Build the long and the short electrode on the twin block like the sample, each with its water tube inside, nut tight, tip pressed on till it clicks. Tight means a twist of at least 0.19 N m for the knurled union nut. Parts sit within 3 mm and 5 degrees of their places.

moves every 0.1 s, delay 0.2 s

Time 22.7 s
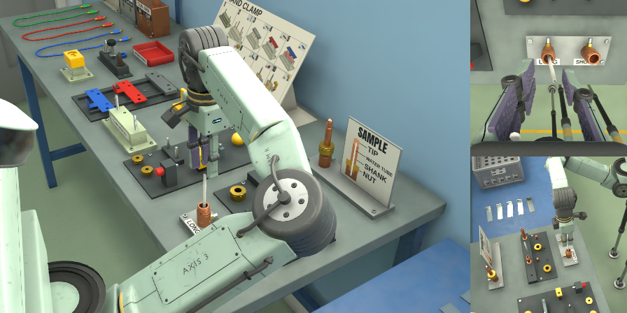C535 R491649462500600500554500416034e524612381

R548510508e506509497
R551516508
R552518508
R552519509
R551519509
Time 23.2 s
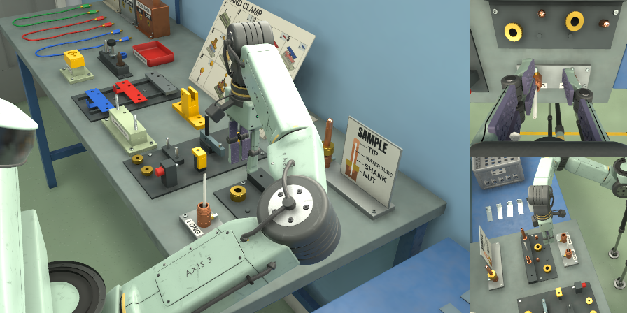C535 R513650465499600500554500416034e526615380

R546517508
R541514507
R532511506
R522508504
R512504502
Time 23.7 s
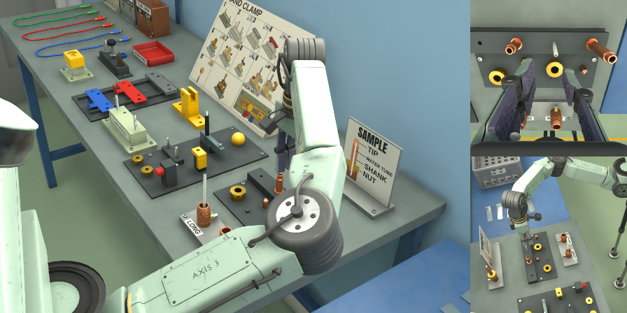C535 R538659470499600500554500416034e529623384

R506502501
hold
hold
hold
R500509500500500500490
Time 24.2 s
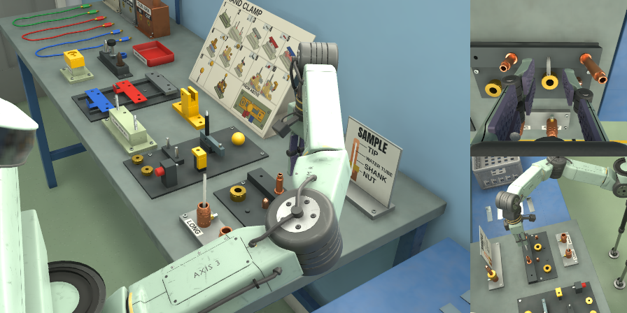C535 R541661470500600500554500416034e529624384

R500520500
R500527500
R500524501
R499519500
R500513500
hold
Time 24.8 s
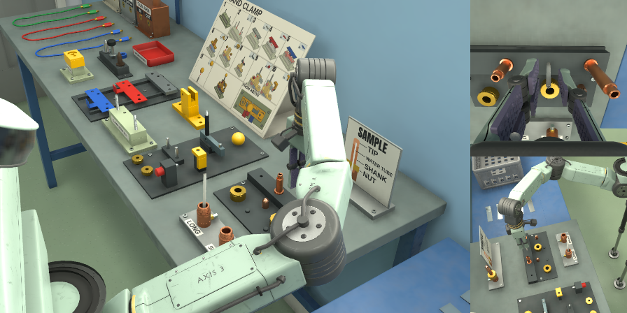C535 R541670470500600500554500416024e531628383

R500502500
hold
hold
R500500500500500500476
hold
hold
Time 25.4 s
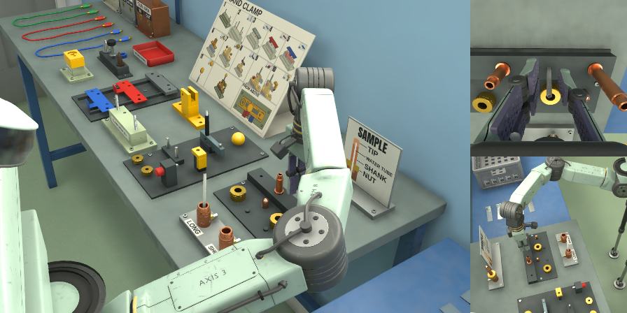C535 R541673471500600500554500416024e532630382

hold
hold
hold
hold
hold
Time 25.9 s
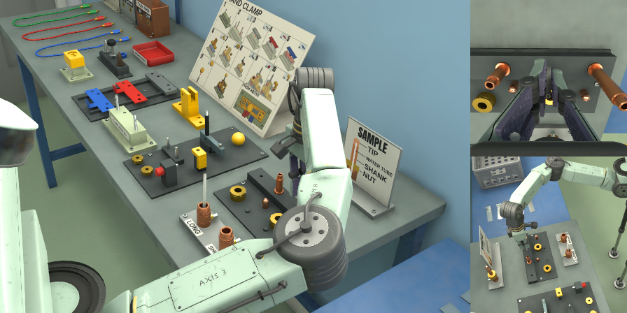C535 R541673471500600500554500416005e532630382

R500498500
R500490500
R500481499
R495474496
R488472492
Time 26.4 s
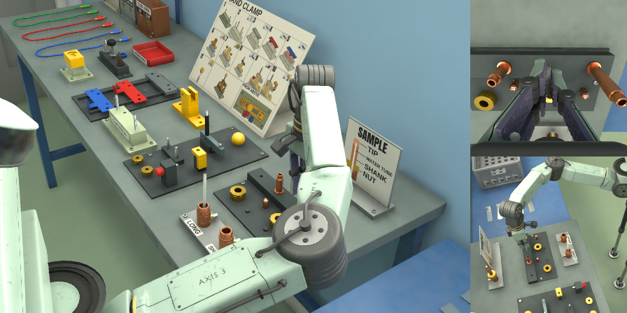C535 R541671471500600500554500416005e531629383

R475476483
R463483474
R455489469
R454492468
R455494468
